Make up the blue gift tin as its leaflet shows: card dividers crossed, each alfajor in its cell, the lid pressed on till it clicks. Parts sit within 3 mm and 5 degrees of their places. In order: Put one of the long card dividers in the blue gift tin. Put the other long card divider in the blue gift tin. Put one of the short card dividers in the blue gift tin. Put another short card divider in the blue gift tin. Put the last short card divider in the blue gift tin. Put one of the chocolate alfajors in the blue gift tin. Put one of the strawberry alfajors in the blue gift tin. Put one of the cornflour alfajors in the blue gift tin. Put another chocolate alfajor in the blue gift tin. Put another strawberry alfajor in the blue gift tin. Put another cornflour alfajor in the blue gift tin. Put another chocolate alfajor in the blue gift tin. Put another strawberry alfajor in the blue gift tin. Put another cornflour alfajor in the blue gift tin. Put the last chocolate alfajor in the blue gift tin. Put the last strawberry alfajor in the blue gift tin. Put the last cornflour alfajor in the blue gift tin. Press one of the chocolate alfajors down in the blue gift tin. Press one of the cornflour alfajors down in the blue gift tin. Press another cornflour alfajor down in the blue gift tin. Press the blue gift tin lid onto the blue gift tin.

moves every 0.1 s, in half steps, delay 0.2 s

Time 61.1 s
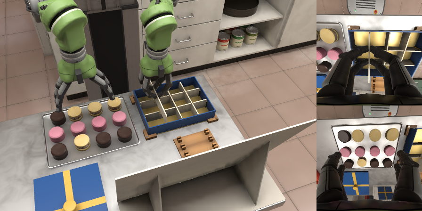C548 R453657401500600500595500531126t518426647i518574647m482574647r482426647e420621465 L503671421497600501595503531000t519506646i518493646m482494646r482507646e510626495

L499520504
L500522502
L500522502
L500520502
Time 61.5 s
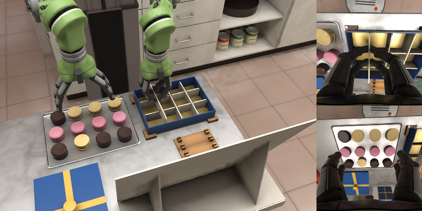C548 R453657401500600500595500531126t518426647i518574647m482574647r482426647e420621465 L503675421498600498595503531000t519506646i518493646m482494646r482507646e510629497

L500516502
L500514502
hold
hold
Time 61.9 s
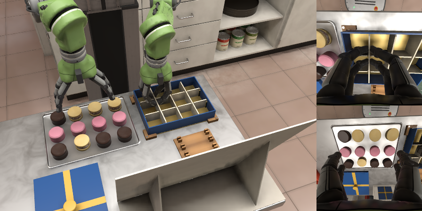C548 R453657401500600500595500531126t518426647i518574647m482574647r482426647e420621465 L503679421498600499595503531000t519506646i518493646m482494646r482507646e510631498

Li500532479
hold
hold
Lt500487494i500519490m500518491r500481490
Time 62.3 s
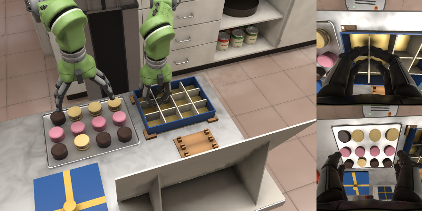C548 R453657401500600500595500531126t518426647i518574647m482574647r482426647e420621465 L503680421498600498595503531000t519506646i518494646m482494646r482507646e510632498

Lt500499499i500502499m500502499r500498499
Lt500501500i500499500m500499500r500501500
Lt500501500i500499500m500499500r500501500
Lt500501500i500499500m500499500r500501500
